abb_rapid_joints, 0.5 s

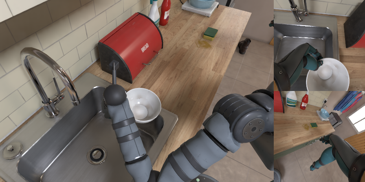R joints 122 66 -83 125 -93 98 -113, 384 -218 1192, -1 1 -100, 98 -18 -1, 96, tips 15 -12 123, 21 106 124, 4 106 125, -13 107 122, -28 104 102. L joints -24 47 53 118 65 -96 73, 323 411 994, 28 -60 -75, -38 -78 49, 0, tips 15 -38 123, 21 -52 125, 5 -52 124, -12 -48 121, -27 -50 109. Torso joints 777. Camera -115 477 1582, 63 -17 -76, -24 -97 2
T_ROB_R: MoveAbsJ [122.2,66.3,-83.0,125.1,-92.6,98.5,-113.3], vmax, fine, tool0;
T_ROB_R: g_MoveTo 96.0;
T_ROB_R: Set_thumb [14.9,-12.0,123.1];
T_ROB_R: Set_index [21.1,105.6,124.2];
T_ROB_R: Set_middle [3.9,106.3,125.3];
T_ROB_R: Set_ring [-12.5,106.7,121.6];
T_ROB_R: Set_little [-28.2,104.3,102.2];
T_ROB_L: MoveAbsJ [-24.1,46.7,53.1,117.8,65.1,-96.4,73.5], vmax, fine, tool0;
T_ROB_L: g_MoveTo 0.0;
T_ROB_L: Set_thumb [14.8,-38.1,123.2];
T_ROB_L: Set_index [20.8,-52.3,124.8];
T_ROB_L: Set_middle [5.4,-52.5,123.7];
T_ROB_L: Set_ring [-12.3,-48.1,121.3];
T_ROB_L: Set_little [-27.4,-50.4,108.9];
Set_torso [776.9];

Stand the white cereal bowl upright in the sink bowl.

T_ROB_R: MoveAbsJ [122.2,66.3,-83.0,125.1,-92.6,98.4,-113.4], vmax, fine, tool0;
T_ROB_L: MoveAbsJ [-27.4,42.3,59.0,114.4,64.1,-95.9,68.3], vmax, fine, tool0;
T_ROB_L: Set_thumb [18.6,-67.0,109.2];
T_ROB_L: Set_index [20.3,-40.0,119.8];
T_ROB_L: Set_middle [4.9,-44.0,119.3];
T_ROB_L: Set_ring [-12.0,-43.8,119.2];
T_ROB_L: Set_little [-27.2,-51.1,109.3];
